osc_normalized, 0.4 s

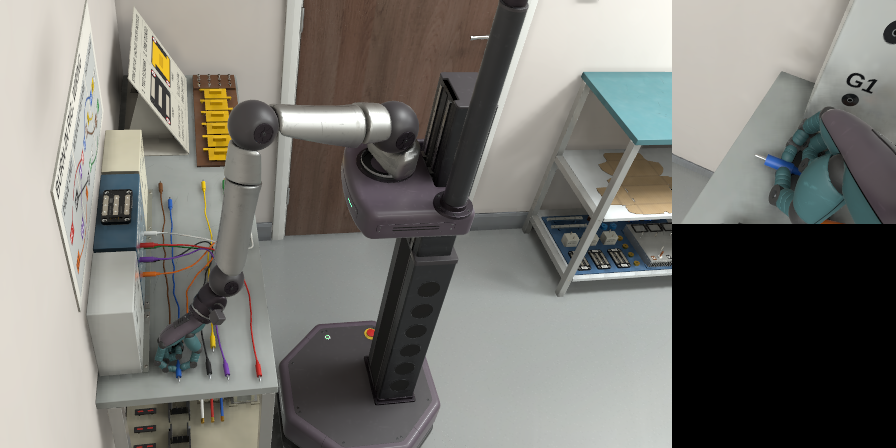R 553 315 -3, -1 41 -91, 100 4 0, 0, tips 18 36 105, 18 57 107, 7 43 65, -9 40 57, -21 41 51. Base. Camera 494 1208 1295, -20 -70 -68, -98 17 11

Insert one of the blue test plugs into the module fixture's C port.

[0.002, -0.091, 0.298, 0.035, 0.054, -0.315, 1.00, -0.006, -0.022, 0.015, -0.002, 0.011, 0.006, 0.000, 0.006, -0.010, -0.006, 0.004, -0.005, -0.003, 0.010, -0.006, 0.000, 0.000, 0.000]
